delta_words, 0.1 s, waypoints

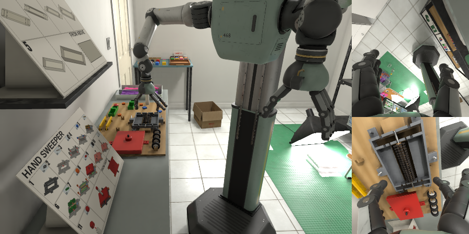R -158 482 1200, -1 100 -1, 99 0 -17, 103, tips 0 -62 145, 23 102 129, 0 58 147, -23 101 130. L 296 241 516, 0 100 0, -72 0 69, 126, tips 0 76 145, 23 -74 147, 0 -74 147, -23 -74 147. Base. Camera 1400, 0 41 91, 100 0 0

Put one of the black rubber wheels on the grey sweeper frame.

R right 30 near 60 cw 33 tipright 1 close 20t500509500i500500500m500486501r500501499 L left 1 B500500500
